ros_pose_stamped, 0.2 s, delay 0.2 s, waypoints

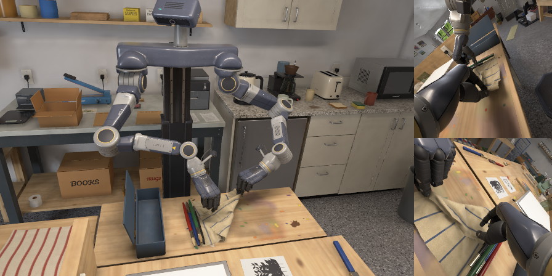R 475 65 48, 0 3 -100, 87 49 2, 4, tips 15 33 124, 16 60 125, 7 44 74, -10 40 66, -21 39 59. L 402 206 51, 0 -28 -96, -25 93 -27, 0, tips 15 -39 126, 16 -52 126, 6 -45 63, -10 -43 56, -22 -41 51. Base. Camera 1336 -169 777, -87 21 -44, 21 98 5
right_pose: {position: {x: 0.4750, y: 0.0647, z: 0.0475}, orientation: {x: -0.504, y: -0.863, z: -0.014, w: 0.006}}
right_gripper: {position: 0.0038}
right_thumb: {thumb_x: 0.0149, thumb_y: 0.0332, thumb_z: 0.1245}
right_index: {index_x: 0.0155, index_y: 0.0604, index_z: 0.1254}
right_middle: {middle_x: 0.0066, middle_y: 0.0437, middle_z: 0.0743}
right_ring: {ring_x: -0.0099, ring_y: 0.0398, ring_z: 0.0657}
right_little: {little_x: -0.0215, little_y: 0.0388, little_z: 0.0593}
left_pose: {position: {x: 0.4023, y: 0.2061, z: 0.0509}, orientation: {x: 0.124, y: -0.982, z: 0.139, w: 0.020}}
left_gripper: {position: 0.0000}
left_thumb: {thumb_x: 0.0146, thumb_y: -0.0390, thumb_z: 0.1256}
left_index: {index_x: 0.0165, index_y: -0.0523, index_z: 0.1259}
left_middle: {middle_x: 0.0062, middle_y: -0.0454, middle_z: 0.0625}
left_ring: {ring_x: -0.0100, ring_y: -0.0433, ring_z: 0.0556}
left_little: {little_x: -0.0218, little_y: -0.0414, little_z: 0.0509}
base: {forward: 0.0000, left: 0.0000, turn_left: 0.000}

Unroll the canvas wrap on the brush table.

right_pose: {position: {x: 0.4773, y: 0.0662, z: 0.0481}, orientation: {x: -0.505, y: -0.863, z: -0.014, w: 0.006}}
right_gripper: {position: 0.0183}
right_thumb: {thumb_x: 0.0149, thumb_y: 0.0214, thumb_z: 0.1245}
right_index: {index_x: 0.0151, index_y: 0.0713, index_z: 0.1254}
right_middle: {middle_x: 0.0066, middle_y: 0.0437, middle_z: 0.0744}
right_ring: {ring_x: -0.0100, ring_y: 0.0399, ring_z: 0.0660}
right_little: {little_x: -0.0213, little_y: 0.0389, little_z: 0.0597}
left_pose: {position: {x: 0.4028, y: 0.2051, z: 0.0513}, orientation: {x: 0.121, y: -0.983, z: 0.139, w: 0.019}}
left_thumb: {thumb_x: 0.0159, thumb_y: -0.0555, thumb_z: 0.1201}
left_index: {index_x: 0.0189, index_y: -0.0370, index_z: 0.1207}
left_middle: {middle_x: 0.0062, middle_y: -0.0446, middle_z: 0.0631}
left_ring: {ring_x: -0.0101, ring_y: -0.0436, ring_z: 0.0553}
left_little: {little_x: -0.0213, little_y: -0.0411, little_z: 0.0508}
base: {forward: 0.0000, left: 0.0002, turn_left: 0.000}
